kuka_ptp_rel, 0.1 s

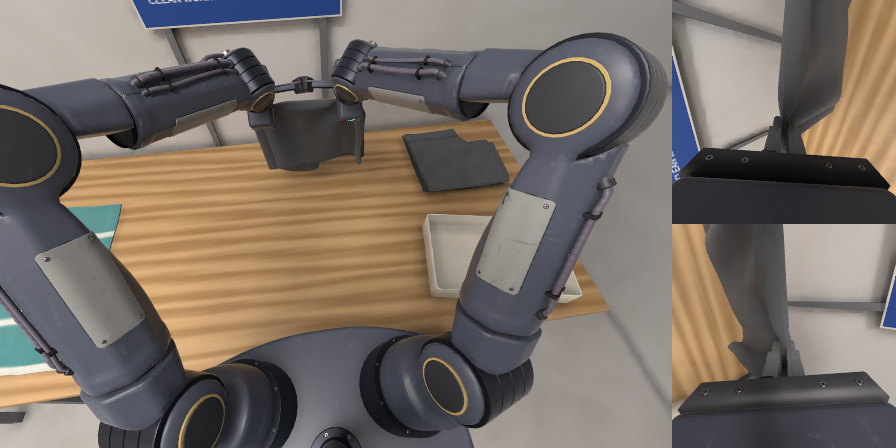R joints -14 33 7 87 -60 37 -36, 644 -110 338, 68 -1 -73, 73 -1 68, 7. L joints -16 36 10 84 -64 41 -32, 645 68 337, 68 0 -74, -74 1 -68, 6. Torso joints 579. Base. Head -8 58. Camera 42 -10 778, 52 -7 -85, -14 -99 0

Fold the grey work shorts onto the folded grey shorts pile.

R: PTP_REL {A1 0.08, A2 0.43, A3 -0.04, A4 -0.59, A5 -0.15, A6 -0.24, A7 -0.06}
R: GRIP(5.2)
L: PTP_REL {A1 -0.21, A2 0.33, A3 -0.51, A4 -0.56, A5 0.15, A6 -0.37, A7 -0.22}
L: GRIP(4.8)
